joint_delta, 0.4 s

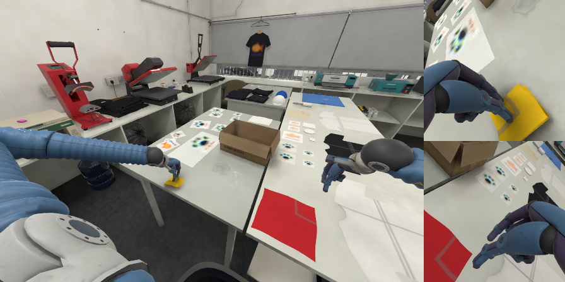R joints 86 54 -84 125 -119 76 -109, 619 -159 202, -9 9 -99, 99 9 -8, 17, tips 17 18 144, 15 67 142, 6 33 80, -9 31 70. L joints 20 96 -47 130 42 -44 65, 474 517 25, -5 0 -100, -100 -8 5, 4, tips 16 -26 145, 15 -57 142, 6 -34 78, -9 -31 71. Torso joints 420. Camera 77 46 649, 73 41 -54, 49 -87 -1

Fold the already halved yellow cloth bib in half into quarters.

R500500500500500500500502t498497499i500500501m500501501r500500500 L495491495494488502505499t498500500i500500500m500500502r500500499
